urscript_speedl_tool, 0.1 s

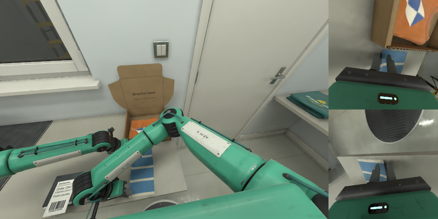R -169 622 102, 42 91 7, -89 43 -14, 20. L -197 621 305, 38 90 23, 90 -42 14, 20. Base. Camera 646, 0 68 73, 100 0 0

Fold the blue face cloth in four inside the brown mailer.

speedl(in_tool([-0.003, 0.015, -0.025, -0.18, -0.02, 0.01]), a=5) # right
rq_move(208) # right
speedl(in_tool([0.000, -0.014, -0.022, 0.18, 0.03, 0.04]), a=5) # left
rq_move(208) # left
set_base([0.000, 0.000, 0.00])
